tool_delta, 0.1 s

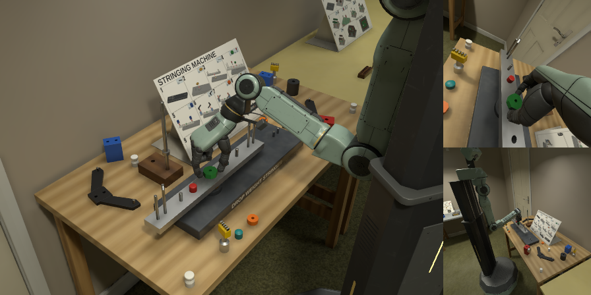R -28 787 964, 0 100 0, -92 0 -38, 27, tips 19 25 149, 21 88 150, 8 54 84, -14 51 74. Base. Camera 895, 0 59 81, 100 -1 0

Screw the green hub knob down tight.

R500500500500500500494t482505500i517495500m500500500r500500500 B500500500
